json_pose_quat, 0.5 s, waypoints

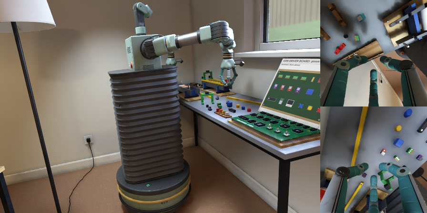R 500 -244 860, 1 0 -100, -100 1 -1, 30, tips 0 -23 147, 20 12 147, -20 12 147. L 333 372 884, 0 11 -99, 0 -99 -11, 35, tips 0 26 147, 22 -12 147, -22 -13 146. Base. Camera -276 -1470 1093, 24 94 -24, 96 -27 -10
{"right": {"position": [0.500, -0.244, 0.860], "rotation": [0.002, -0.705, 0.709, -0.002], "gripper": 0.030, "thumb": [0.000, -0.023, 0.147], "index": [0.020, 0.012, 0.147], "middle": [-0.020, 0.012, 0.147]}, "left": {"position": [0.333, 0.372, 0.884], "rotation": [0.056, -0.998, 0.001, 0.000], "gripper": 0.035, "thumb": [0.000, 0.026, 0.147], "index": [0.022, -0.012, 0.147], "middle": [-0.022, -0.013, 0.146]}, "base": [0.000, 0.000, 0.000]}

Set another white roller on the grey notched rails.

{"right": {"index": [0.019, 0.012, 0.146]}, "left": {"position": [0.324, 0.488, 0.819], "rotation": [0.067, -0.998, 0.001, -0.001], "gripper": 0.034, "index": [0.021, -0.012, 0.146], "middle": [-0.021, -0.012, 0.147]}}
